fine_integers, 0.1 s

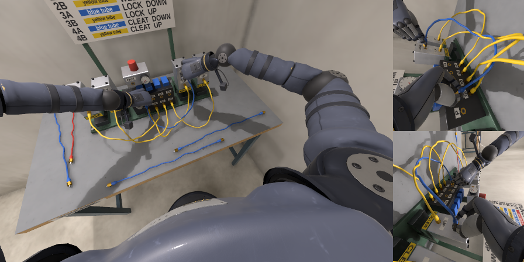R 650 -140 208, 74 9 -67, -13 99 0, 2, tips 15 35 124, 16 57 125, 6 45 62, -10 43 56, -22 42 51. L 629 82 105, 53 10 -84, -20 98 -1, 1, tips 13 -35 124, 16 -56 127, 7 -45 63, -10 -43 56, -22 -42 51. Base. Camera 115 -21 601, 50 -16 -85, -30 -95 0
64961,-14027,20763,-1471,22992,612,185,1520,3452,12417,1586,5741,12529,617,4534,6246,-997,4340,5580,-2183,4209,5094,62897,8231,10488,-2560,25556,644,74,1311,-3482,12445,1583,-5626,12654,654,-4485,6313,-1033,-4319,5578,-2168,-4161,5102,0,0,0

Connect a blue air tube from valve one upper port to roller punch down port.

65106,-13958,20745,-1470,22998,612,10,1621,4539,12097,1786,4756,12219,612,4541,6246,-1007,4366,5555,-2145,4213,5108,63062,8334,10282,-2561,25556,640,0,1531,-4747,12041,1773,-4343,12231,649,-4456,6372,-1049,-4350,5537,-2119,-4159,5105,-13,0,4
